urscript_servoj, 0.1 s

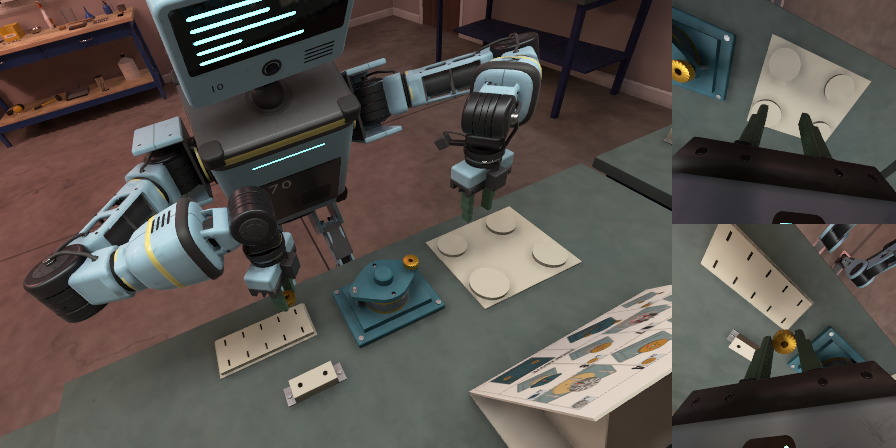R joints 121 35 -81 118 -83 98 -151, 421 -119 125, 0 -1 -100, -81 58 0, 31. L joints 142 63 -101 119 104 -94 64, 432 303 153, 0 0 -100, -16 99 0, 44. Torso joints 380. Base. Camera 883 -104 676, -72 18 -67, 37 91 -16
servoj([2.1188, 0.6038, -1.4184, 2.0549, -1.4547, 1.7174, -2.6268]) # right
rq_move(183) # right
servoj([2.4745, 1.1064, -1.7542, 2.0773, 1.8067, -1.6407, 1.1204]) # left
rq_move(153) # left
set_torso([0.380])
set_base([0.000, 0.000, 0.0000])

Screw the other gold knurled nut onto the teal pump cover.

servoj([2.1226, 0.4560, -1.4140, 1.9545, -1.4681, 1.7192, -2.6757]) # right
rq_move(255) # right
servoj([2.4736, 1.1069, -1.7547, 2.0776, 1.8059, -1.6395, 1.1202]) # left
